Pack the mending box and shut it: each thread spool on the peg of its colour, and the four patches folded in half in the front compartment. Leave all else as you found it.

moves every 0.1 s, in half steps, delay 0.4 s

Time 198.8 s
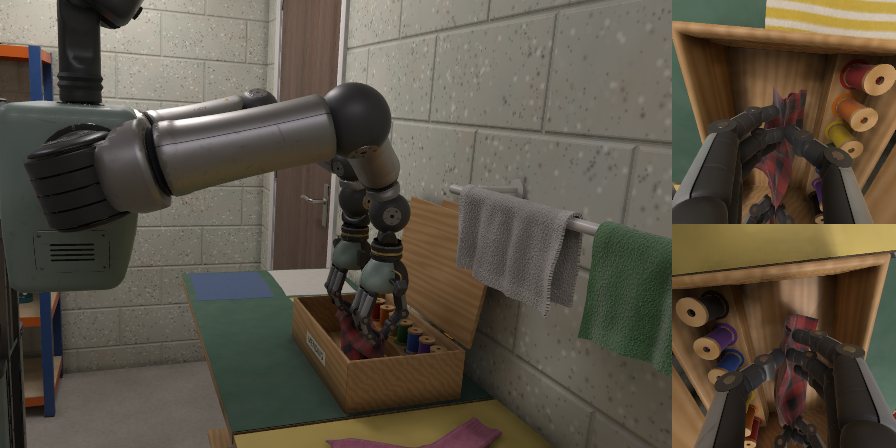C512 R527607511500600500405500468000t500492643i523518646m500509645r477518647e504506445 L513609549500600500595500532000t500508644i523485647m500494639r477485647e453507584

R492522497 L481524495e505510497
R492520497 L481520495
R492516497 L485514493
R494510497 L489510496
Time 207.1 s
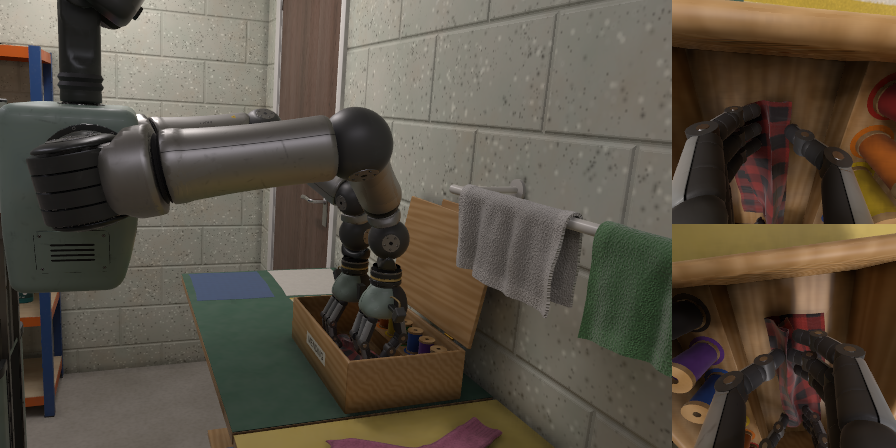C512 R526618510500600500405500468000t500492643i523518646m500509645r477518647e505513446 L513626552500600500595500532026t500510645i523465647m500466646r477466647e456516584

Li500505501m500510499r500505501
Li500506500m500510498r500506500
Li500507500m500509498r500507500
Li500507500m500509498r500507500
Li500507500m500509497r500507500
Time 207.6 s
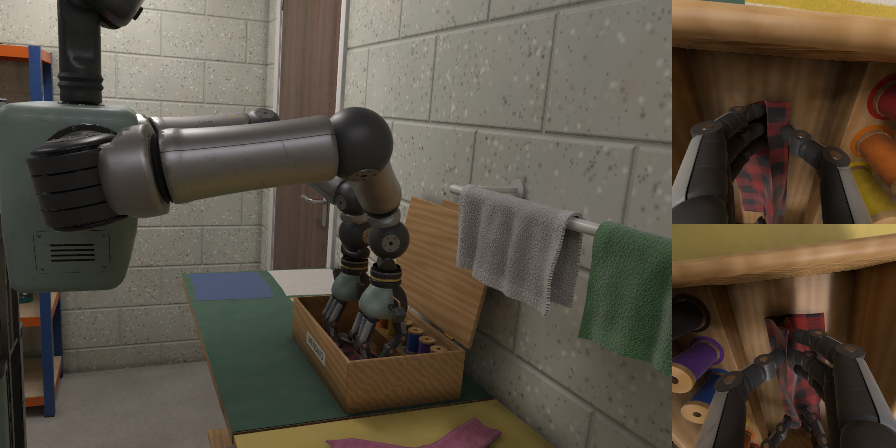C512 R526618510500600500405500468000t500492643i523518646m500509645r477518647e505513446 L513626552500600500595500532012t500503641i523470648m500473646r477470648e456516584

Li500507499m500509497r500507499
Li500507499m500509497r500507499
Li500506499m500509496r500506499
hold
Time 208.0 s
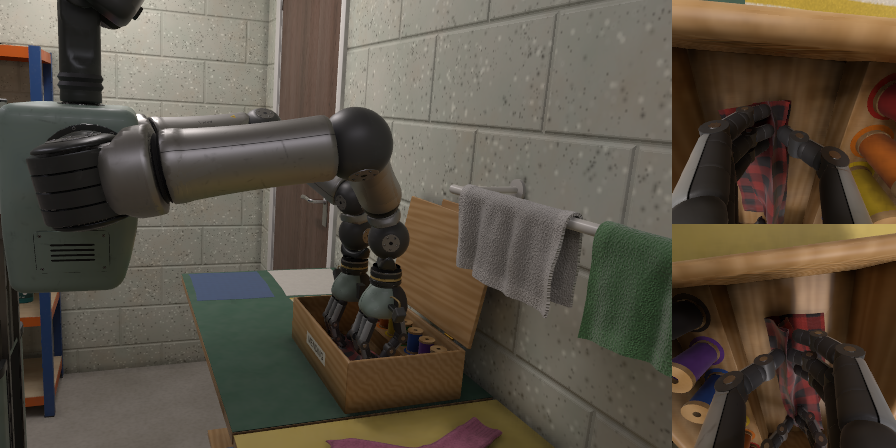C512 R526618510500600500405500468000t500492643i523518646m500509645r477518647e505513446 L513626552500600500595500532000t500501640i523478648m500484644r477478648e456516584

Lm500509496
hold
Lm500508496
Lm500508496
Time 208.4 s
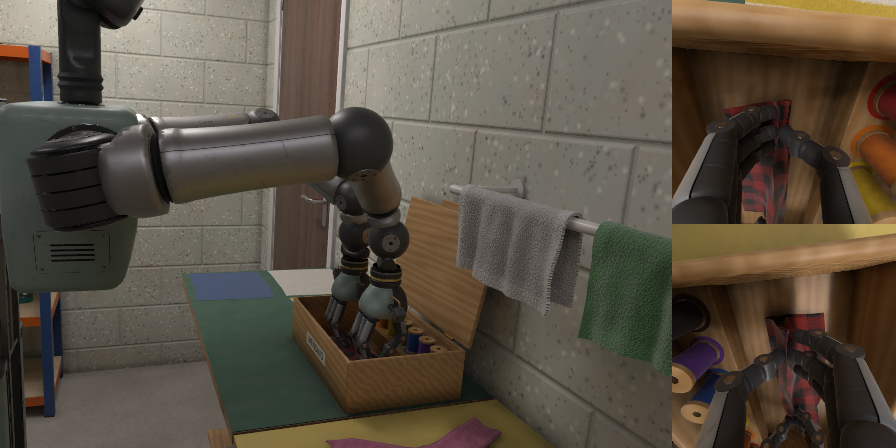C512 R526618510500600500405500468000t500492643i523518646m500509645r477518647e505513446 L513626552500600500595500532000t500503641i523485647m500488642r477485647e456516584

L496496499
R498496500 L496494499
R498492500 L498490498
R496488499 L498486498
R496484499498500500500 L498480498
R496482499 L496478497
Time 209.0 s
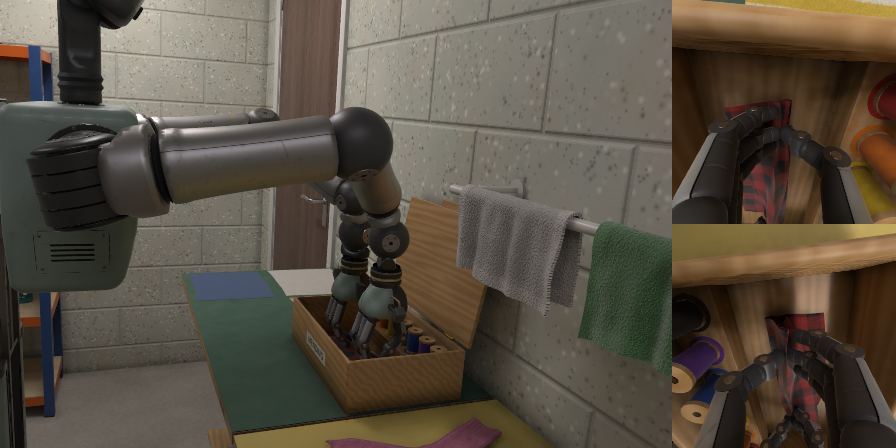C512 R526618510500600500405500468000t500492643i523518646m500509645r477518647e505513446 L513626552500600500595500532000t500504642i523485647m500491641r477485647e455516584

R496482499 L496476497
R496484499 L496476497
R496484499 L496476497
R496486497500498500500 L498482500m500508496
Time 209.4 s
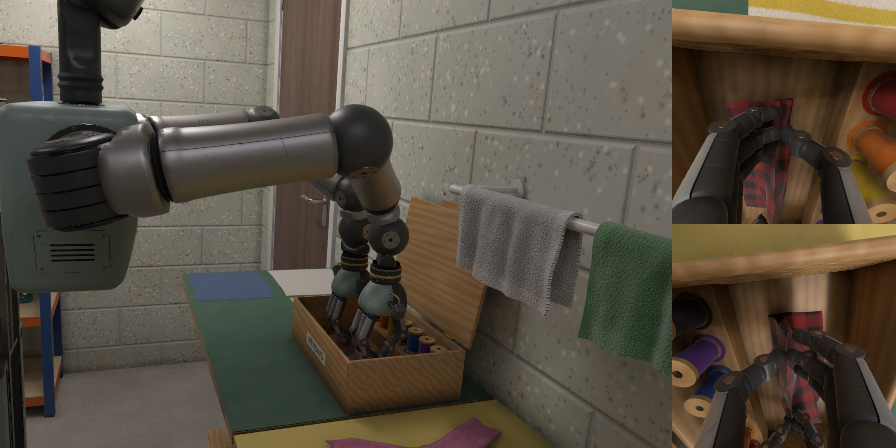C512 R526616511500600500405500468000t500492643i523518646m500509645r477518647e504511447 L513623552500600500595500532000t500504642i523486647m500491641r477485647e455514584

R498492498 L498490500
hold
hold
hold
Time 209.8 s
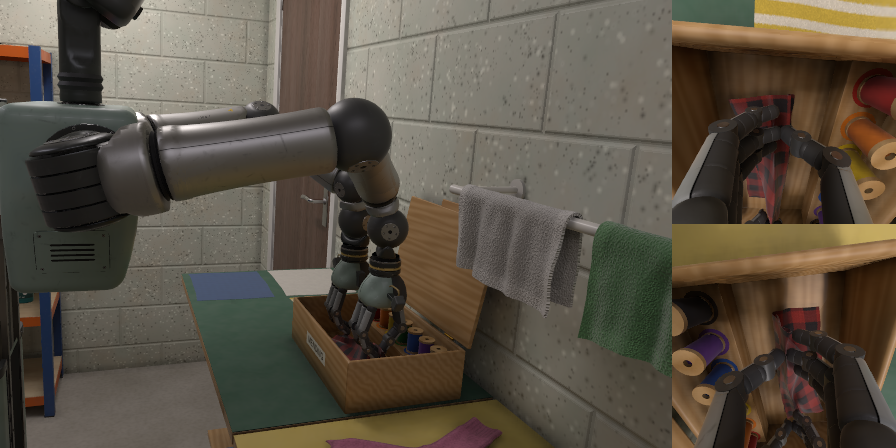C512 R526613511500600500405500468000t500492643i523518646m500509645r477518647e504509446 L512618552500600500595500532000t500504642i523486647m500491641r477485647e454511585

R498494498 L498496498t500514503i500498500m500493506r500498500
R496490497 L497494495t500517503i500495500m500490506r500495500
R496486499502500500500 L497490493498500500500t500519503i500492500m500487505r500492500
R496482499504500501500 L497486493t500516501i500489500m500487502r500490500
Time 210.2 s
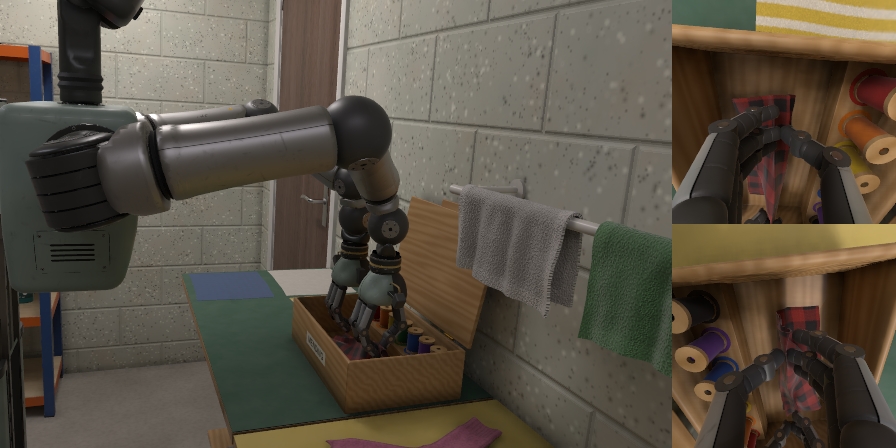C512 R526612511500600499405500468000t500492643i523518646m500509645r477518647e504509446 L512618552500600500595500532000t500504642i523486647m500491641r477485647e454511585

R496476497504500501500 L497484491498500498500t500514501i500488500m500488501r500489500
R494472497504500501500 L496482487496500497500t500513500i500489500m500488500r500489500
R494470497504500501500 L496480487t500509500m500492500r500492500
R496472497504500503500 L498480489496500499500
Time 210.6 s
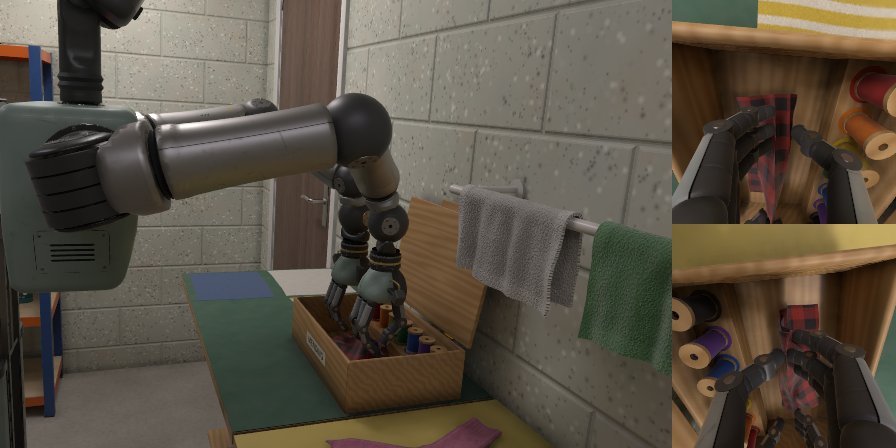C512 R526610511500600501405500468000t500492643i523518646m500509645r477518647e504508445 L512616551500600499595500532026t500522645i523478647m500478647r477478647e454511585

R496474499 L498482489
R496480499502500500500 L497486491498500500500
R496484499502500500500 L497490493
R498490498 L497492495498500500500
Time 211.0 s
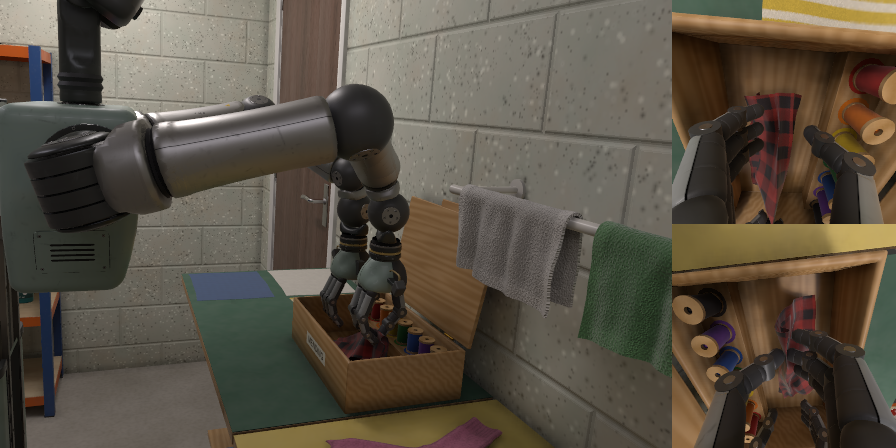C512 R525604510499600503405500468000t500492643i523518646m500509645r477518647e504505441 L512613549501600497595500532049t500534645i523468647m500468647r477468647e452509586

R498494498
hold
hold
hold
